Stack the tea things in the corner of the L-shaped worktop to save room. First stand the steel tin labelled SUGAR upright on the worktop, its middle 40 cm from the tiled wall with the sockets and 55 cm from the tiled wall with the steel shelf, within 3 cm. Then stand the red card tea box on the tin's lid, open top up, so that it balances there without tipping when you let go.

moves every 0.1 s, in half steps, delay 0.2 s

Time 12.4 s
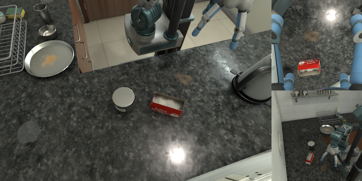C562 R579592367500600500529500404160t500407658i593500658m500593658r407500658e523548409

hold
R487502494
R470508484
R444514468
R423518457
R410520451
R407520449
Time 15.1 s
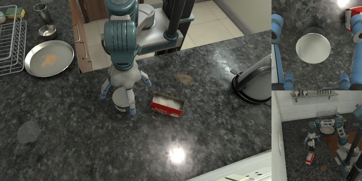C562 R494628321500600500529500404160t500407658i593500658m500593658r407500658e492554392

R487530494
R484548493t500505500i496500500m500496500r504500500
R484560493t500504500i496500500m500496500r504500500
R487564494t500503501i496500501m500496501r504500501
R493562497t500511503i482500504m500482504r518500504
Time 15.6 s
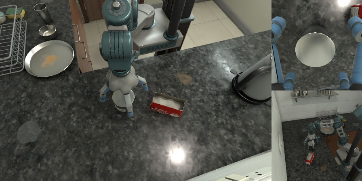C562 R491638319500600500529500404155t500413658i587500658m500587658r413500658e491556389

R498552499t500504501i494500502m500494502r506500502
R500540500t500510502i484500503m500484503r516500503
R500524500t500498499i502500499m500502499r498500499
Rt500504500i492500500m500492500r508500500
Rt500492497i512500496m500512496r488500496
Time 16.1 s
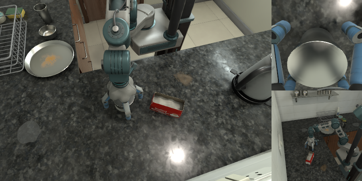C562 R490650319500600500529500404131t500423660i573500661m500573661r427500661e490558386

Rt500494498
Rt500496498i508500497m500508497r492500497
Rt500510500i492500499m500492499r508500499
hold
Rt500512500i489500500m500489500r511500500
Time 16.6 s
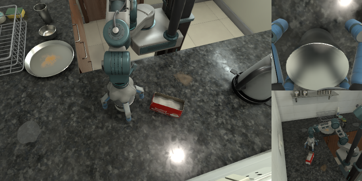C562 R490650319500600500529500404142t500420658i580500658m500580658r420500658e490558386

Rt500511500i489500500m500489500r511500500
Rt500511500i489500500m500489500r511500500
Rt500511500i489500500m500489500r511500500
Rt500511500i489500500m500489500r511500500
Rt500511500i489500500m500489500r511500500
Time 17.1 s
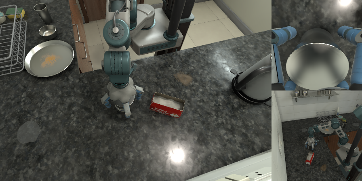C562 R490650319500600500529500404106t500438658i563500658m500563658r437500658e490558386

Rt500512500i488500500m500488500r512500500
Rt500505500i490500500m500490500r510500500
Ri495500500m500495500r505500500
Rt500502499i498500499
Rt500510498i488500498m500489498r510500498
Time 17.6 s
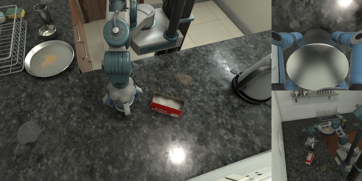C562 R490650319500600500529500404082t500450658i552500658m500551658r451500658e490558386

Rt500516496i478500495m500479495r520500495
Rt500519495i473500492m500473492r525500492
Ri473500493r524500493
R500490500t500517496i475500493m500475493r523500494
R498474499t500516496r522500494
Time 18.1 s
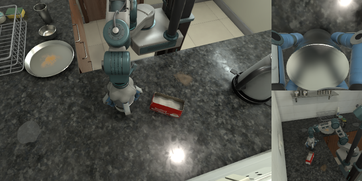C562 R490651319500600500529500404078t500452657i550500657m500549657r453500657e490558386

R498452499i476500494m500476494
R500430500
R494418499
R481418498
R475432497t500515497m500477494r521500495
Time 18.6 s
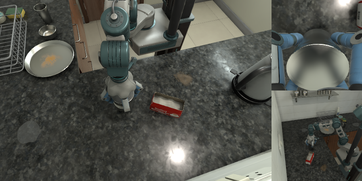C562 R489636319500600500529500404078t500452657i550500657m500549658r453500657e490556389

R477452496i477500494
R484474497
hold
hold
hold
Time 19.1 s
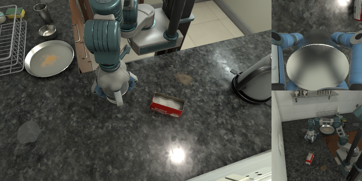C562 R484626318500600500529500404078t500452657i550500657m500549657r452500657e489556390

R481492498
R459488495
R432484491
R415484490
R403486487
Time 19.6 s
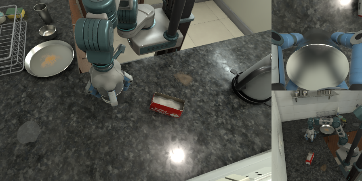C562 R476624317500600500529500404078t500452657i550500657m500549657r452500657e485557388

R401490486
R399494485
R398500487
R400514488
R408532490
